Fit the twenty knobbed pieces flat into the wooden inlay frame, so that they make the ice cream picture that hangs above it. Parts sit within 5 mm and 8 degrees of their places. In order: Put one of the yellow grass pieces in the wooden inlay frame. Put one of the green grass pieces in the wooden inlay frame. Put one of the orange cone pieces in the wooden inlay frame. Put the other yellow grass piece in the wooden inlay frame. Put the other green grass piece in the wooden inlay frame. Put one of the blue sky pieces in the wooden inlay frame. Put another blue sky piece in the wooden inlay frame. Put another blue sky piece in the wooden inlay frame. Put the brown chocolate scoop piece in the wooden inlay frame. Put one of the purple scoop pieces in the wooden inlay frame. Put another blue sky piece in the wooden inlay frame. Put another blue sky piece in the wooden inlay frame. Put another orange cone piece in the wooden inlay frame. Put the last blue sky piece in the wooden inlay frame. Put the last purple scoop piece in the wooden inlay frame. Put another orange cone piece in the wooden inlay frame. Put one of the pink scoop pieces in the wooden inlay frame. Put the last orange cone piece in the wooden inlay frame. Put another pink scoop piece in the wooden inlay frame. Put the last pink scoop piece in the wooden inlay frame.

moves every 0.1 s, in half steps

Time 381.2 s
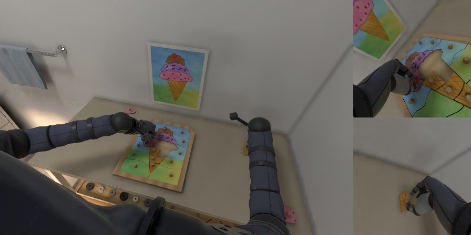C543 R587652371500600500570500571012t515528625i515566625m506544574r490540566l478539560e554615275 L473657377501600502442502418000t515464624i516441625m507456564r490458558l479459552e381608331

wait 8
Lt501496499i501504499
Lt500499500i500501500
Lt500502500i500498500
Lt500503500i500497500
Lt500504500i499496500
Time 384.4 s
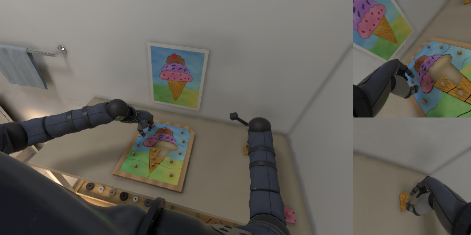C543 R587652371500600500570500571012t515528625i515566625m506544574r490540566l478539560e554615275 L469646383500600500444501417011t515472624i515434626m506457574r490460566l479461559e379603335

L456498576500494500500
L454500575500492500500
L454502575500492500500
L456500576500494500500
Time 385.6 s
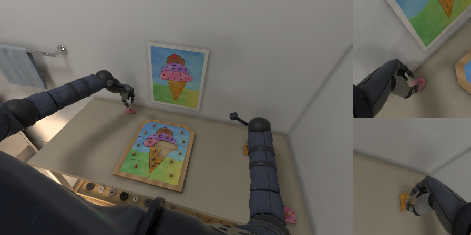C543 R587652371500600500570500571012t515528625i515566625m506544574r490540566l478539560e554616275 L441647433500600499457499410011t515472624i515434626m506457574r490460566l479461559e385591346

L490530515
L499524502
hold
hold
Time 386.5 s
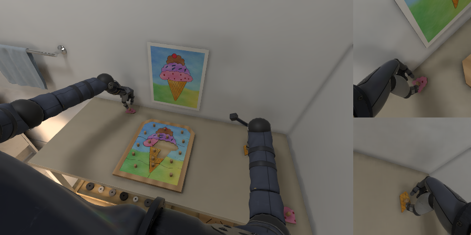C543 R587654371500600500570500571012t515528625i515566625m506544574r490540566l478539560e554616275 L440652435500600500459500409011t515472624i515434626m506457574r490460566l479461559e388592346

R504524501
R502520501
R500516500
R500512500
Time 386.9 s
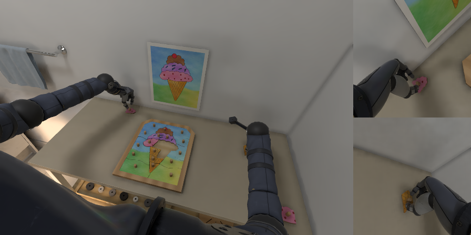C543 R588658371500600500570500571012t515528625i515566625m506544574r490540566l478539560e553616275 L440652435500600500459500409011t515472624i515434626m506457574r490460566l479461559e388592346

hold
R500500500
hold
hold
hold
hold
hold
hold
R501500498
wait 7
Rt500505500i500495500
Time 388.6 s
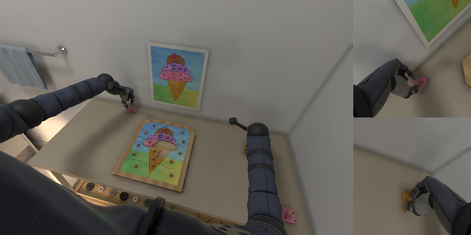C543 R588659371500600500570500571012t515528625i515566625m506544574r490540566l478539560e553616275 L440652435500600500459500409011t515472624i515434626m506457574r490460566l479461559e388592346

hold
Rt500505500i500495500
Rt500505500i501495500
Rt500505500i501495500
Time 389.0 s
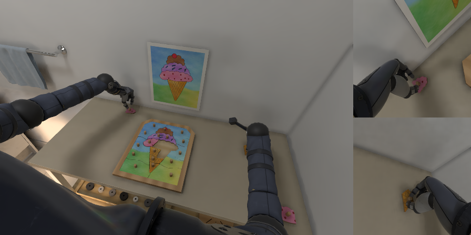C543 R588658371500600500570500571003t515534625i516560626m506544574r490540566l478539560e553616275 L440652435500600500459500409011t515472624i515434626m506457574r490460566l479461559e388592346

Rt500505500i501495500
Rt500502499i500497499
Rt501506497i501493497m500500498r500501498l501501498
Rt501507497m500500497r500500497
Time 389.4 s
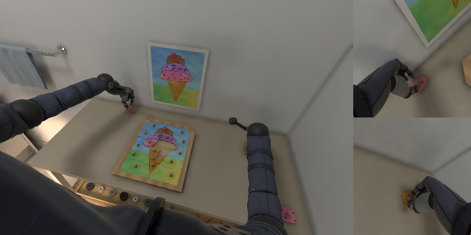C543 R588658371500600500570500571001t515535624i516558625m506544574r490540565l479539559e553616275 L440652435500600500459500409011t515472624i515434626m506457574r490460566l479461559e388592346

Rt501509498i501493498l501500497
Rm500500497r500500497l500500498
Rt501508498m500500497r500500497l500500498
Rm500500497r500500497l500500498
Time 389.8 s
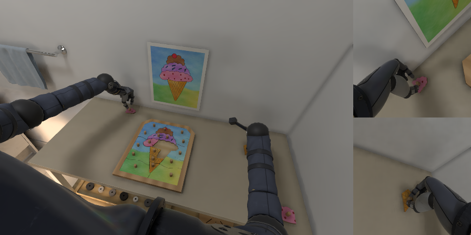C543 R588658371500600500570500571000t515536625i516558626m506544570r490540561l479540556e553616275 L440652435500600500459500409011t515472624i515434626m506457574r490460566l479461559e388592346

hold
Rt500507498m500500497r500501498l500501498
hold
hold
Rt501507498m500500498r499501499
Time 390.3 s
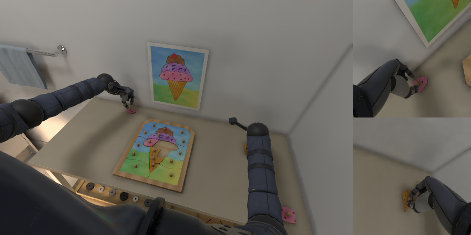C543 R588658371500600500570500571001t515536624i516558626m506544566r490541559l479540553e553616275 L440652435500600500459500409011t515472624i515434626m506457574r490460566l479461559e388592346

hold
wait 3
R500496500
R500490500
R500486500
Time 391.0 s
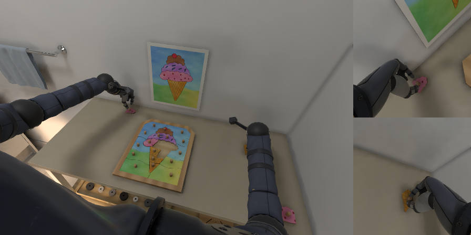C543 R588658371500600500570500571001t515536624i516558626m506544565r490541559l478541553e553616275 L440652435500600500459500409011t515472624i515434626m506457574r490460566l479461559e388592346

R500486500
hold
hold
R498500499
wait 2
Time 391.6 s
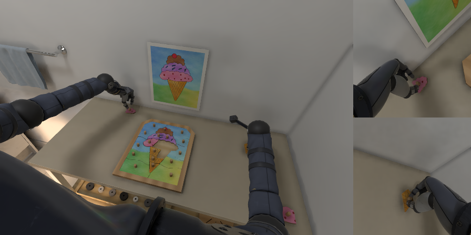C543 R588656371500600500570500571001t515536624i516558626m506544565r490541559l478541553e554616275 L440652435500600500459500409011t515472624i515434626m506457574r490460566l479461559e388592346

hold
hold
R500486500
R500470500
R493460500500494500500
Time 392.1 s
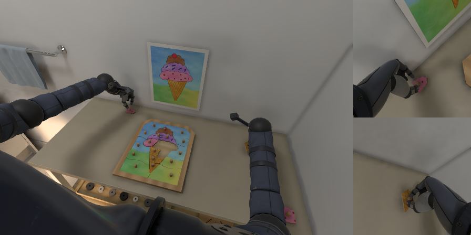C543 R587652371500600500570500572001t515536624i516558626m506544565r490541559l478541553e554616275 L440652435500600500459500409011t515472624i515434626m506457574r490460566l479461559e388592346

R481460499500484500500
R468474498500474500500
R460488495500468500500
R456496494500466500500
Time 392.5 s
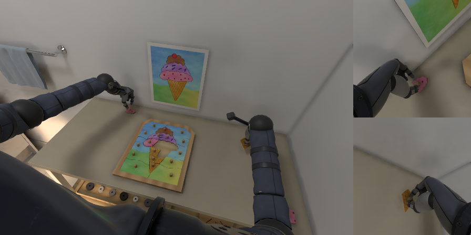C543 R580647371501600500554499584001t515536624i516558626m506544565r490541559l478541553e556615272 L440652435500600500459500409011t515472624i515434626m506457574r490460566l479461559e388592346

R455498496499464502500
R455500496499464502500
R455500496500464500500
R453502495502464501500
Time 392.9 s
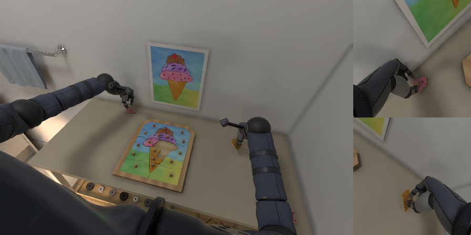C543 R570647370501600500528500596001t515536624i516558626m506544565r490541559l478541553e558615269 L440652435500600500459500409011t515472624i515434626m506457574r490460566l479461559e388592346

R456500494501464503500
R457498496499464502500
R455500496500464500500
R453500498502464501500
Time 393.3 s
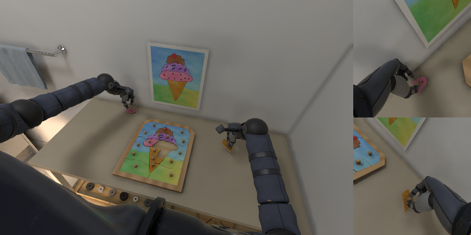C543 R560647369500600500501500600001t515536624i516558626m506544565r490541559l478541553e560614267 L440652435500600500459500409011t515472624i515434626m506457574r490460566l479461559e388592346

R455500496499464502500
R455500496499464502500
R455500496502464501500
R455500496502464501500
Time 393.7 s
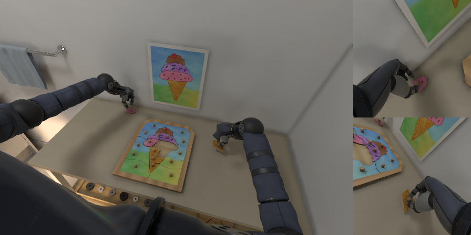C543 R549647368500600501473499596001t515536624i516558626m506544565r490541559l478541553e561613267 L440652435500600500459500409011t515472624i515434626m506457574r490460566l479461559e388592346

R455498496499466502500
R455500496499466502500
R455500496500464500500
R455500496500464500500
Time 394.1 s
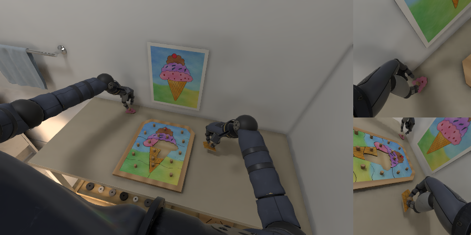C543 R539647367500600500448500586001t515536624i516558626m506544565r490541559l478541553e561612270 L440652435500600500459500409011t515472624i515434626m506457574r490460566l479461559e388592346

R455498496499464502500
R455498496501464503500
R455500496502464501500
R455500496500464500500
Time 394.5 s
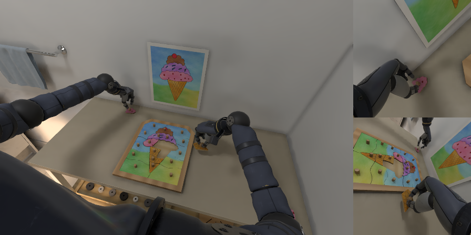C543 R529647366499600500427499568001t515536624i516558626m506544565r490541559l478541553e560612274 L440652435500600500459500409011t515472624i515434626m506457574r490460566l479461559e388592346

R455500496500464500500
R455500496500464500500
R455500496499466502500
R455498496499466502500
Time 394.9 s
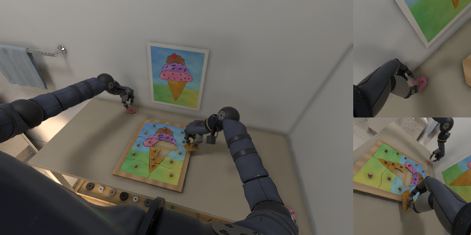C543 R519647366499600500411499546001t515536624i516558626m506544565r490541559l478541553e557611281 L440652435500600500459500409011t515472624i515434626m506457574r490460566l479461559e388592346

R456500497500464500500
R455500496502464501500
R455500496500464500500
R455500496499464502500
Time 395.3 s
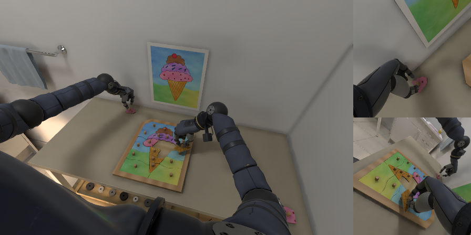C543 R509647365499600500402499519001t515536624i516558626m506544565r490541559l478541553e553610288 L440652435500600500459500409011t515472624i515434626m506457574r490460566l479461559e388592346

R455500496499464502500
R456500494500464500500
R455498496502464501500
R455500496502466501500
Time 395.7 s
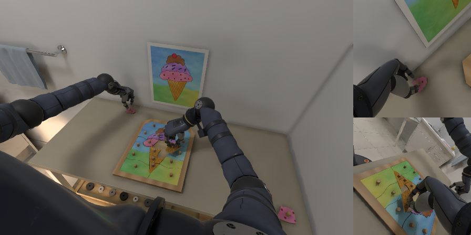C543 R499647364498600500400498492001t515536624i516558626m506544565r490541559l478541553e548608295 L440652435500600500459500409011t515472624i515434626m506457574r490460566l479461559e388592346

R455504496500466500500
R459510497500468500500
R466516497500474500500
R482522498500486500500
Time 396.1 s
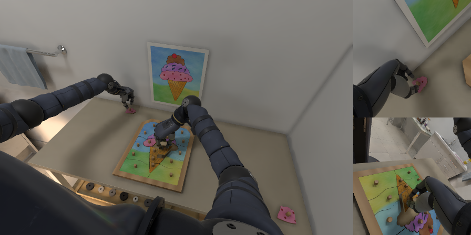C543 R491650363498600500405498470001t515536624i516558626m506544565r490542559l478541553e541606301 L440652435500600500459500409011t515472624i515434626m506457574r490460566l479461559e388592346

R496526499
R500520500
L500500500
hold
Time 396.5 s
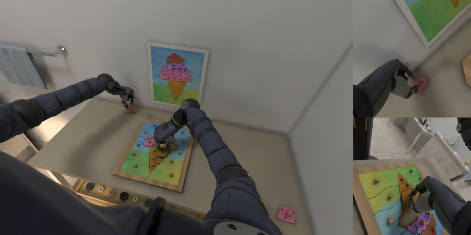C543 R490653363498600500405498470001t515536624i516558626m506544565r490542559l478541553e539607301 L440652435500600500459500409011t515472624i515434626m506457574r490460566l479461559e388592346

hold
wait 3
R498500499
R497502501497498501500
R497504501
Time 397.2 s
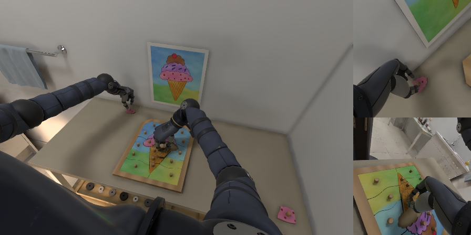C543 R490653363498600499405498469001t515536624i516558626m506544565r490542559l478541553e539607302 L440652435500600500459500409011t515472624i515434626m506457574r490460566l479461559e388592346

R499504502
R500504500
R500506500
hold
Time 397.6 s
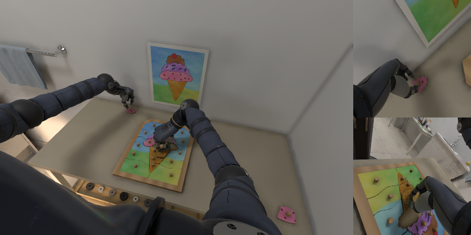C543 R490654364498600498405498469001t515536624i516558626m506544565r490542559l478541553e539607302 L440652435500600500459500409011t515472624i515434626m506457574r490460566l479461559e388592346

hold
hold
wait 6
R500502500
R500506500
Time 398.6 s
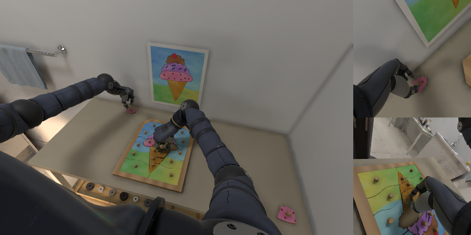C543 R490655364498600498405498469001t515536624i516558626m506544565r490542559l478541553e538607302 L440652435500600500459500409011t515472624i515434626m506457574r490460566l479461559e388592346

R500508500
R500508500
R500506500
hold
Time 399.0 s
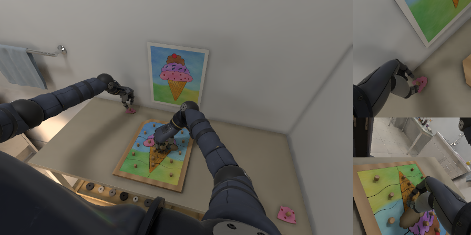C543 R490656364498600498405498469001t515536624i516558626m506544565r490542559l478541553e538607302 L440652435500600500459500409011t515472624i515434626m506457574r490460566l479461559e388592346

hold
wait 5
R499500497498502499500
hold
hold
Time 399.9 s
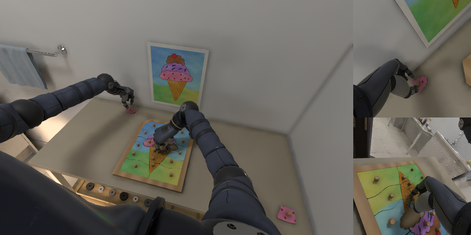C543 R490657363498600498405498470001t515536624i516558626m506544565r490542559l478541553e538607302 L440652435500600500459500409011t515472624i515434626m506457574r490460566l479461559e388592346

hold
R498500499
hold
hold
R500500500
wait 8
R499498502
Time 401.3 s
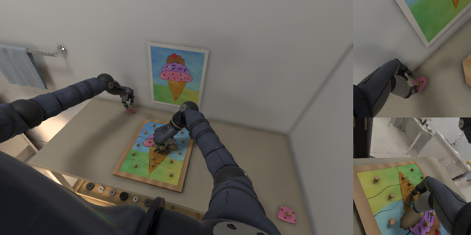C543 R490657363498600498405498470001t515536624i516558626m506544565r490542559l478541553e538607302 L440652435500600500459500409011t515472624i515434626m506457574r490460566l479461559e388592346

hold
R500500500
hold
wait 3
Rt502507498
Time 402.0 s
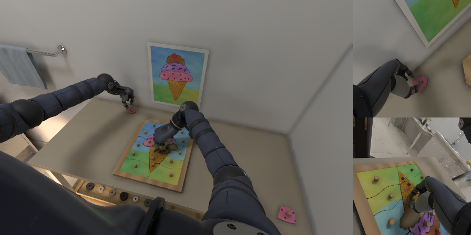C543 R490656364498600498405498470001t515536624i516558626m506544565r490542559l478541553e538607302 L440652435500600500459500409011t515472624i515434626m506457574r490460566l479461559e388592346

hold
hold
Rt500503499i500496499
Rt499500500i500501500
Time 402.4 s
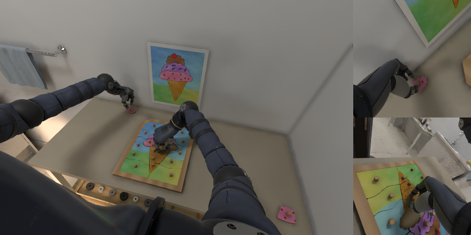C543 R490656364498600498405498470002t515535625i516559626m506544565r490542559l478541553e538607302 L440652435500600500459500409011t515472624i515434626m506457574r490460566l479461559e388592346

Rt500499500i500502500
Rt500497500i500503500
Rt500496500i500504500
Rt500494500i499506500m500500502r500500502l500500501
Ri499504500m500501503r500500503l500500502
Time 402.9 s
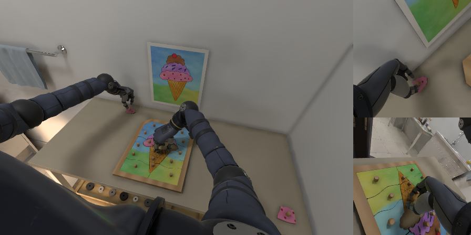C543 R490656364498600498405498470009t515530625i515564626m506544566r490541559l478541554e538607302 L440652435500600500459500409011t515472624i515434626m506457574r490460566l479461559e388592346

Rm500499507r500500504
Rr500500503l500500502
hold
Rm500500502r500500502l500500502
Rm500500502r500500502
Rl500500502
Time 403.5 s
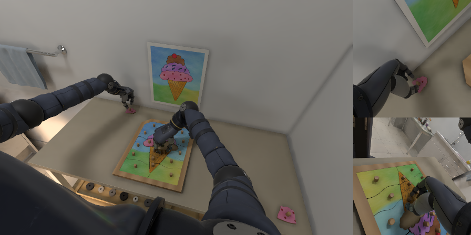C543 R490656364498600498405498470011t515528625i515565626m506543573r490541564l478540557e538607302 L440652435500600500459500409011t515472624i515434626m506457574r490460566l479461559e388592346

hold
Rr500499501
Rr500499501l501499501
hold
R500492500
R500478500
R504462498500504500500
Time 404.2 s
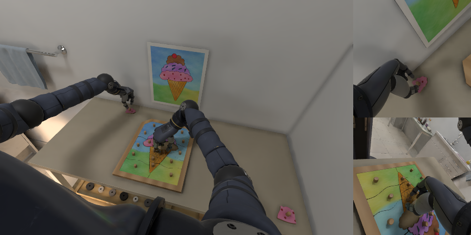C543 R490654364498600498405498470011t515528625i515565626m506543574r490540566l479539559e538607302 L440652435500600500459500409011t515472624i515434626m506457574r490460566l479461559e388592346

R510452492500508500500
R523458487500516500500
R542476477499526502500
R551490471499534502500
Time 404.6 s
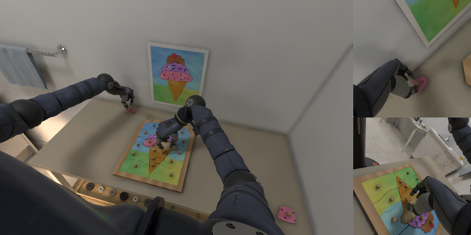C543 R495646361498600498402498482011t515528625i515565626m506543574r490540566l479539559e545608297 L440652435500600500459500409011t515472624i515434626m506457574r490460566l479461559e388592346

R552496470500536500500
R552498470500536500500
R552500472498536499500
R552502472498536499500
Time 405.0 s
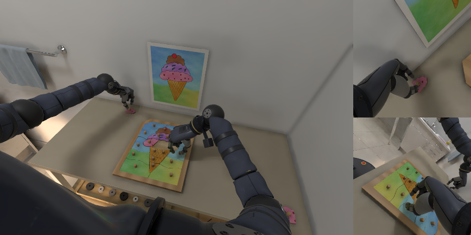C543 R506645354498600498401498510011t515528625i515565626m506543574r490540566l479539559e555611283 L440652435500600500458500409011t515472624i515434626m506457574r490460566l479461559e388592346

R551502471500536500500
R552500470500536500500
R553500471500536500500
R552500472500536500500
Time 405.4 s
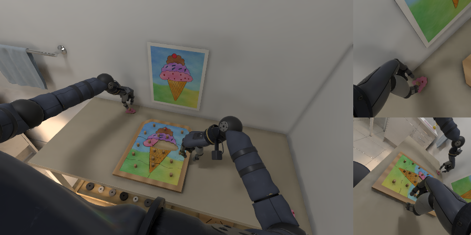C543 R518645348497600499407498537011t515528625i515565626m506543574r490540566l479539559e563612268 L440652435500600500459500409011t515472624i515434626m506457574r490460566l479461559e388592346

R551500471498536499500
R552500472498536499500
R553500471500536500500
R552500470500536500500
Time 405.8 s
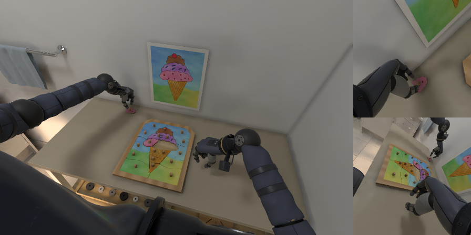C543 R530645341497600500421498562011t515528625i515565626m506543574r490540566l479539559e568610253 L440652435500600500459500409011t515472624i515434626m506457574r490460566l479461559e388592346

R552500470498536499500
R553500471498536499500
R552502472500536500500
R551502471500534500500
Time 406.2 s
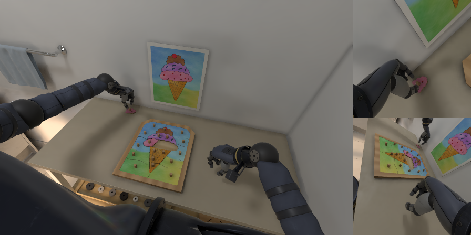C543 R541645335497600500442498581011t515528625i515565626m506543574r490540566l479539559e571606240 L440652435500600500459500409011t515472624i515434626m506457574r490460566l479461559e388592346

R552500470498534499500
R552500470498536499500
R551502471499536497500
R552500472499536497500e488496453
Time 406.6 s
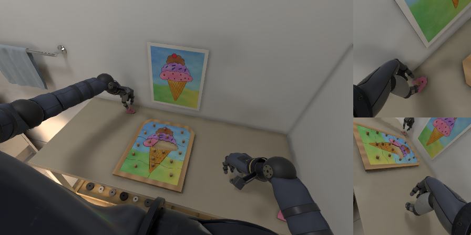C543 R551646329497600500462499593011t515528625i515565626m506543574r490540566l479539559e572603228 L440652435500600500459500409011t515472624i515434626m506457574r490460566l479461559e388592346

R551500471498536499500
R551502471498536499500
R553500471500536500500
R552498470500536500500
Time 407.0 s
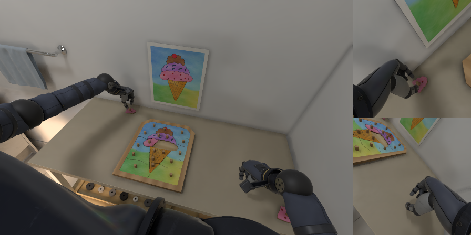C543 R564646322498600501493499600011t515528625i515565626m506543574r490540566l479539559e568603218 L440652435500600500459500409011t515472624i515434626m506457574r490460566l479461559e388592346

R551500471499536497500
R551500471498536496500
R552500472498536499500
R552500472498536499500
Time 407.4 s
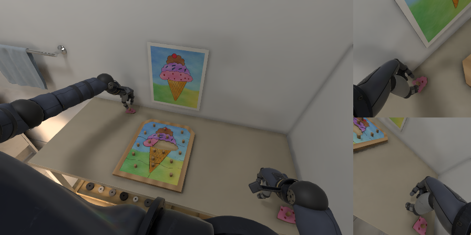C543 R576645316499600501521500598011t515528625i515565626m506543574r490540566l479539559e563604213 L440652435500600500459500409011t515472624i515434626m506457574r490460566l479461559e388592346

R552502472498536499500
R552502472499536497500
R551500471499536497500
R551500471498536499500
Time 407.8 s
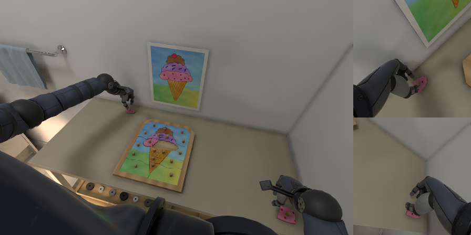C543 R588646309500600501547500588011t515528625i515565626m506543574r490540566l479539559e558607210 L440652435500600500459500409011t515472624i515434626m506457574r490460566l479461559e388592346

R551502471498536499500
R548506475499534497500
R542514477499530497500
R530522484498520499500
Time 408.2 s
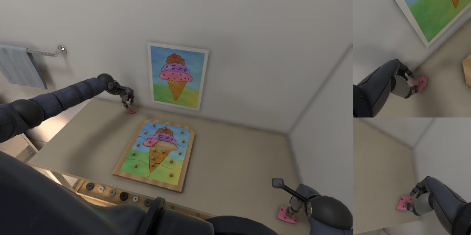C543 R598647303500600500568500573011t515528625i515565626m506543574r490540566l479539559e554610211 L440652435500600500459500409011t515472624i515434626m506457574r490460566l479461559e388592346

R512528493
R503524499
R500512500501500498500
hold
